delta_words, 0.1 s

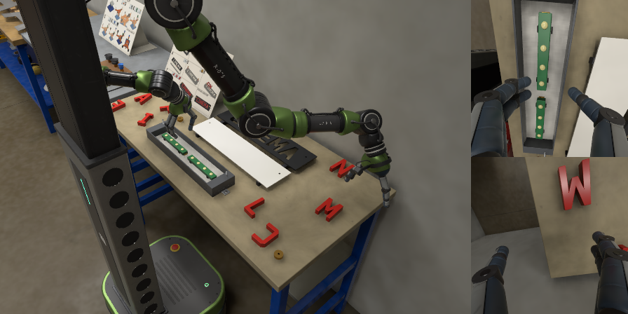R 425 858 863, 0 100 0, -59 0 81, 126, tips 0 -75 146, 12 74 147, -12 74 147. L -210 861 1192, -3 100 -3, 78 4 63, 57, tips 0 38 146, 12 -37 147, -12 -36 147. Base. Camera 961, 0 64 77, 100 0 0

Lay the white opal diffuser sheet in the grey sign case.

R right 1 down 1 tipaway 0t500500500i500500500m500500500 L right 65 up 21 near 4 tipaway 0 open 48t500527500i500472500m500471500 B500500500
